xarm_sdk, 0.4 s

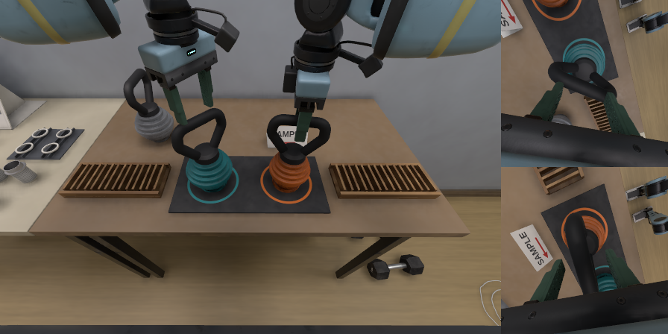R 546 -105 990, -1 -2 -100, -99 16 0, 62. L 546 109 1028, 0 0 -100, -82 57 0, 62. Base. Head 0 50. Camera 209 0 1251, 64 0 -77, 0 -100 0
right.set_servo_cartesian([545.7, -104.5, 989.6, 179.9, -1.1, -99.0])
right.set_gripper_position(482)
left.set_servo_cartesian([546.0, 108.8, 1028.0, 180.0, 0.0, -124.7])
left.set_gripper_position(483)
base.move(0.0, 0.0, 0.0)
head.move(0.0, 49.9)

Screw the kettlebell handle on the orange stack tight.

right.set_servo_cartesian([545.7, -104.6, 996.3, 179.9, -1.1, -91.8])
right.set_gripper_position(483)
left.set_servo_cartesian([546.0, 108.6, 1027.8, 180.0, 0.1, -70.7])
base.move(0.2, 0.0, 0.0)
